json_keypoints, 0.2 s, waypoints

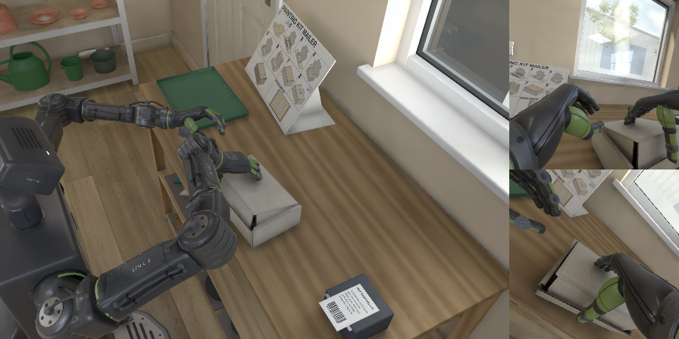R 525 37 903, 7 0 -100, 99 9 7, 96, tips 15 -12 123, 21 105 124, 4 109 125, -12 107 121, -28 104 102. L 538 181 955, 40 -81 -43, -82 -10 -57, 21, tips 15 -27 125, 21 -63 125, 4 -64 126, -13 -64 122, -28 -66 109. Base. Camera 138 -763 1843, 34 62 -71, 88 -47 2
{"right": {"points": [516.0, 36.1, 1022.7, 467.0, 31.3, 898.9, 582.2, 41.8, 907.2], "thumb": [14.7, -12.3, 122.8], "index": [21.2, 105.1, 124.0], "middle": [4.1, 109.2, 124.8], "ring": [-12.4, 106.7, 121.4], "little": [-28.1, 104.3, 102.3]}, "left": {"points": [490.0, 277.9, 1006.2, 521.2, 178.5, 943.2, 554.7, 182.7, 966.6], "thumb": [15.4, -27.2, 124.6], "index": [20.7, -62.9, 125.5], "middle": [4.0, -63.5, 125.7], "ring": [-12.8, -64.3, 121.8], "little": [-27.7, -65.8, 109.5]}, "base": [0.0, 0.0, 0.000]}

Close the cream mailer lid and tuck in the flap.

{"right": {"points": [513.8, 35.4, 1015.2, 465.1, 30.5, 891.2, 580.3, 41.1, 899.9], "thumb": [14.8, -12.2, 122.8], "index": [20.7, 93.3, 127.1], "middle": [4.1, 103.2, 125.8], "ring": [-12.3, 107.1, 121.6], "little": [-28.0, 104.0, 102.0]}, "left": {"points": [478.2, 305.5, 1027.1, 506.0, 206.5, 962.3, 538.6, 209.7, 982.9], "thumb": [14.6, -30.3, 124.2], "index": [20.6, -63.0, 125.6], "middle": [3.9, -63.2, 125.5], "ring": [-12.8, -64.2, 121.8], "little": [-27.8, -66.0, 109.5]}, "base": [0.0, -0.2, 0.000]}
